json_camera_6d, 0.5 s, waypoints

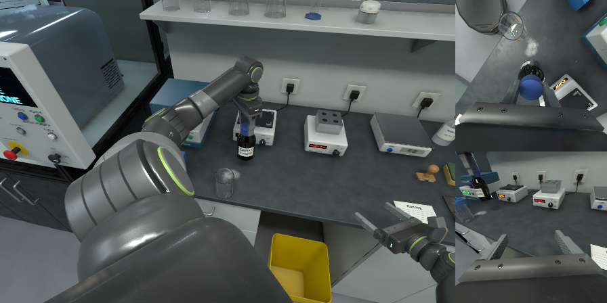R 435 180 688, -29 -40 87, 95 -22 21, 100. L 66 -82 809, 3 72 69, -43 -62 66, 45. Camera 738, 0 -69 -72
{"right": {"position": [0.435, 0.180, 0.688], "rotation": [-0.107, -0.888, -0.448, 0.951, -0.222, 0.213], "gripper": 0.100}, "left": {"position": [0.066, -0.082, 0.809], "rotation": [-0.902, 0.320, -0.290, -0.431, -0.616, 0.659], "gripper": 0.045}}

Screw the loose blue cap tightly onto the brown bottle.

{"right": {"position": [0.435, 0.180, 0.687], "rotation": [-0.106, -0.888, -0.448, 0.952, -0.222, 0.213], "gripper": 0.100}, "left": {"position": [-0.029, -0.069, 0.864], "rotation": [-0.506, 0.619, -0.601, -0.863, -0.361, 0.355], "gripper": 0.035}}
